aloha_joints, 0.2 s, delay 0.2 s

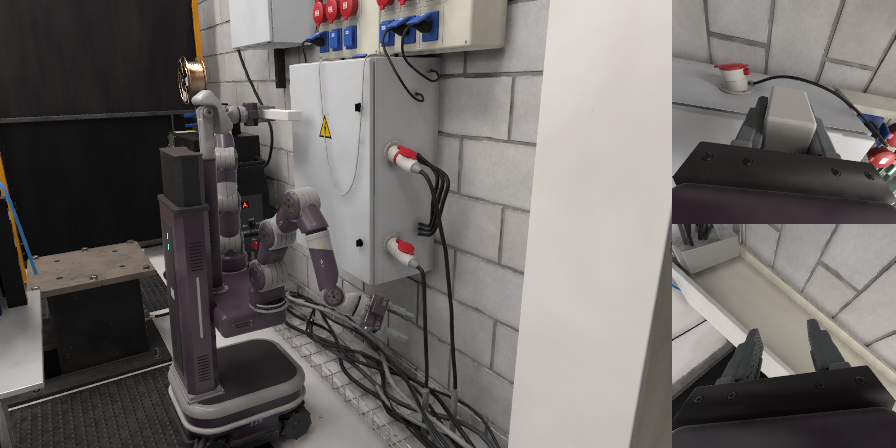R joints 78 21 13 123 -54 -52 66, 314 -609 607, 74 -52 -42, 65 41 64, 56. L joints 73 -1 -8 73 -96 -74 26, 389 416 1145, 100 0 -1, 1 0 100, 40. Torso joints 255. Camera -475 -1574 1271, 49 83 -28, 86 -51 -2
[1.280, -0.012, -0.133, 1.268, -1.677, -1.300, 0.461, 0.42, 1.361, 0.365, 0.235, 2.147, -0.938, -0.902, 1.147, 0.60, 0.255]

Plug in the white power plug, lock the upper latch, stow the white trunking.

[1.276, 0.000, -0.140, 1.243, -1.684, -1.299, 0.486, 0.32, 1.359, 0.358, 0.227, 2.151, -0.943, -0.895, 1.158, 0.60, 0.214]
